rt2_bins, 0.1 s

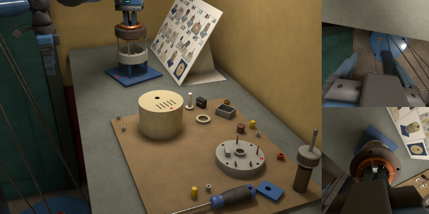R 464 259 1036, 0 0 -100, 91 -41 0, 16. L 162 212 944, 0 0 -100, 0 -100 0, 94. Base. Camera 252 -916 1406, 23 83 -51, 96 -27 -1

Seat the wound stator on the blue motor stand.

0 128 128 126 128 128 128 146 128 128 128 128 128 128 0 128 128 128
